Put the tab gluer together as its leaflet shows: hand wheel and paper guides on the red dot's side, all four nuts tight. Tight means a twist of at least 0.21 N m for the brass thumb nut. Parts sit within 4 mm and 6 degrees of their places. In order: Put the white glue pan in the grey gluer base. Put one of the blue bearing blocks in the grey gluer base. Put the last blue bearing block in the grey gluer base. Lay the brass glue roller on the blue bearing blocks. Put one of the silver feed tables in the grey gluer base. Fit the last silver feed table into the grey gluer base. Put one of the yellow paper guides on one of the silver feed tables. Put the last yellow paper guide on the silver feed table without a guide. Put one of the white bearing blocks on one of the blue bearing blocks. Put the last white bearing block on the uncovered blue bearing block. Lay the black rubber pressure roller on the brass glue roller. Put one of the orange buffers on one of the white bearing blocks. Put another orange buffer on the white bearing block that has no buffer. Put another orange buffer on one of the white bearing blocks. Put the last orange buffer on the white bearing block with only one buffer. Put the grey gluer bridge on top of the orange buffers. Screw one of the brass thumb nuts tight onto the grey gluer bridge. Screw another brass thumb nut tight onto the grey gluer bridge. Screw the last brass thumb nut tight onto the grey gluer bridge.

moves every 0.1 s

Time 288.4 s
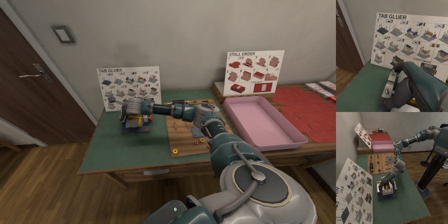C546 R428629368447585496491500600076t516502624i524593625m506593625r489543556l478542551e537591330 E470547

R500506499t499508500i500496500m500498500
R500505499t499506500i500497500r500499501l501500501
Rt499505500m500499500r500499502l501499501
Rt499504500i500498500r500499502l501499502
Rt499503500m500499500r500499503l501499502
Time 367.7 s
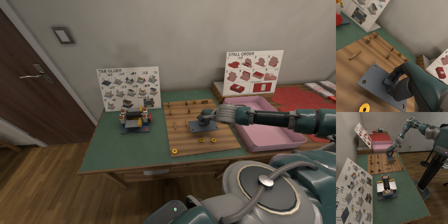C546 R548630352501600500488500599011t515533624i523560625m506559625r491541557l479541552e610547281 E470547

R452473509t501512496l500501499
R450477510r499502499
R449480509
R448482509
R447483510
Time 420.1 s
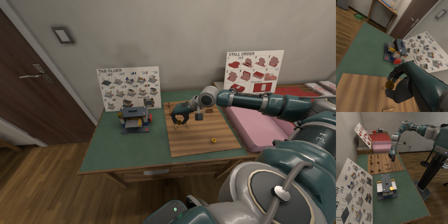C546 R510620347499600500406500534022t515527624i524563625m506564625r490541560l478540554e603554297 E470547

R447486517500505500500l501499502
R447487517501505500500t500507499i500498500e466501542
R447487517501505500500t501511498i500496499m500496499r500501499l500501500e463498540
R447489518501505500500t501515496i499493498m500493497r500501497l500501498e460498537
R447490518500504500500t500512497i499494498m500493498e458498534
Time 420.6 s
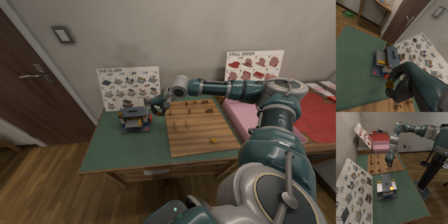C546 R485614356500600500409500542020t515528624i524563625m506564625r490542560l479540555e583555320 E470547

R447491517500504500500t500509498i499495499m500494498r500501497l500501498
R447492517500505500500t500508498i499496499m500495498r500501497l500501498
R447493518501505501500t500507498i499497499
R447494518501505501500t500505499m500496499
R447495518501505500500t500505499i500498499m500497499r500500501
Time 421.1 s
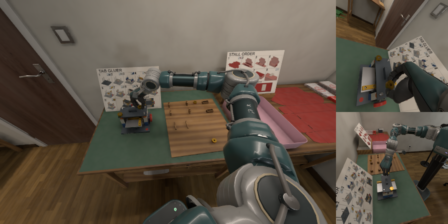C546 R454610368500600499413500550021t515527624i523562625m506564626r490543557l478541552e557555334 E470547

R447496517501505500500l500499501e445497514
R448497517501504500500i500498500r500499502
R452499515501504500500t500507499
R458503513500504501500
R469508510501503501500t500506499l501500500
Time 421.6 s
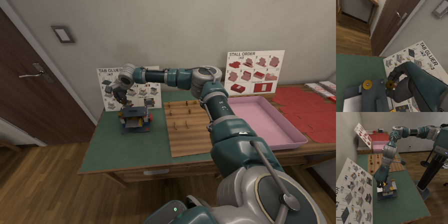C546 R430610377500600499418501557021t515528624i524563626m506564626r490542559l478540553e530554338 E470547

R482513506501502500500t500504499l501500501
R492512502t500503499i499498499m500497499r500500501
Rt500502499i499499499m500498499r500500502l500500502
R500501499r500499502l500499502
Rt500505499r500499502
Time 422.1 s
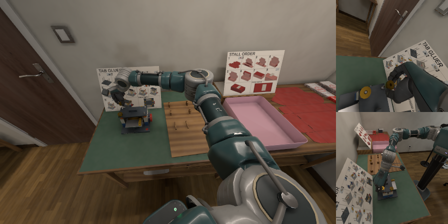C546 R426614378500600500418500557022t515527624i523563625m506564625r490541561l478540555e524557338 E470547

Rt501509499i500497500m500496499r499500500
Rt501513497i500495499m500494498r499501498l500501498
Ri499494499m500493498l501501498
Rt500509498i499495499m500494498r500501497l501501498
Rt500506498i499497499m500495498l500501498
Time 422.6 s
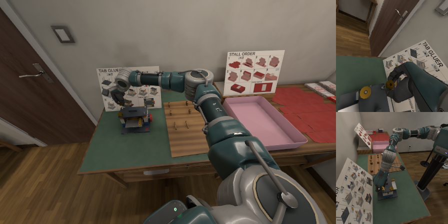C546 R426614378500600500418500557020t515528624i524563626m506564626r490542559l479541553e524557338 E470547

Rt500504499m500496498
Rt500503499i500499499m500497499r500500501l500500501
R500499498l501499502
Rt500505499r500499502
Rt500507499i499498500m500496499
